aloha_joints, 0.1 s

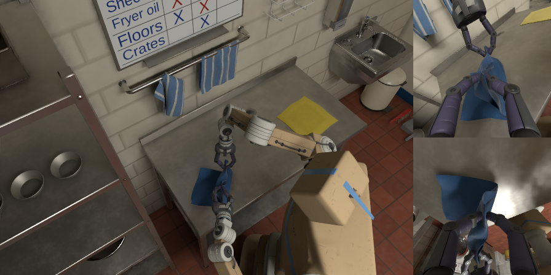R joints 126 -14 136 98 67 27 9, 404 -274 998, -4 27 -96, -99 -14 0, 2, tips 0 -6 145, 0 13 145. L joints 42 6 -48 96 -46 -22 114, 397 -146 1018, 22 -92 -32, -92 -9 -38, 0, tips 0 7 147, 0 -9 149. Torso joints 524. Camera 298 440 2299, 14 -55 -83, -98 -20 -3
[0.726, 0.097, -0.832, 1.677, -0.811, -0.377, 1.989, 0.00, 0.000, 0.007, 0.147, 0.000, -0.009, 0.149, 2.195, -0.248, 2.373, 1.719, 1.175, 0.465, 0.165, 0.02, 0.000, -0.006, 0.145, 0.000, 0.013, 0.145, 0.524]

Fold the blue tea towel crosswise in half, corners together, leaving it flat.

[0.758, 0.070, -0.797, 1.559, -0.858, -0.353, 2.097, 0.00, 0.000, -0.024, 0.128, 0.000, 0.035, 0.117, 2.154, -0.246, 2.397, 1.633, 1.148, 0.459, 0.220, 0.00, 0.000, 0.004, 0.140, 0.000, -0.002, 0.139, 0.524]
